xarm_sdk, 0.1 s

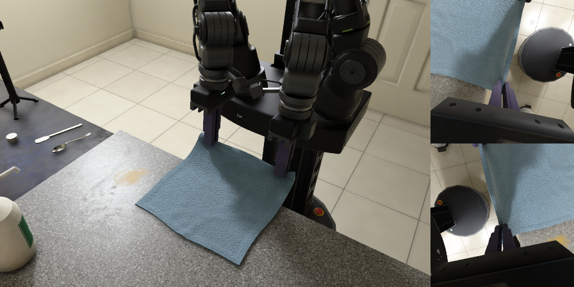R 409 -24 966, 7 0 -100, 100 -1 7, 6. L 409 162 964, 8 0 -100, -100 1 -8, 7. Camera 976 359 1496, -65 -43 -62, -55 83 1
right.set_servo_cartesian([408.8, -24.3, 965.5, 175.9, -0.1, 89.5])
right.set_gripper_position(47)
left.set_servo_cartesian([409.2, 162.5, 964.4, -175.6, -0.2, -90.4])
left.set_gripper_position(53)

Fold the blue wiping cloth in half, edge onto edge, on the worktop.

right.set_servo_cartesian([403.6, -25.8, 981.0, 175.9, -0.1, 89.9])
right.set_gripper_position(59)
left.set_servo_cartesian([402.9, 161.6, 980.9, -176.1, 0.1, -90.3])
left.set_gripper_position(55)
